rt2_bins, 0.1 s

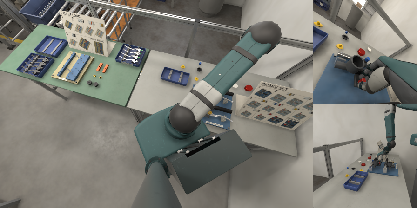R 201 -373 86, 0 0 -100, 32 -95 0, 7, tips 15 35 124, 24 56 125, 6 59 126. Base. Head -25 68. Camera -9 149 934, 34 -16 -93, -42 -91 0

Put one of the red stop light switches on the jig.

0 128 128 127 128 128 128 255 128 128 128 128 128 128 128 128 128 128 128 128 128 128
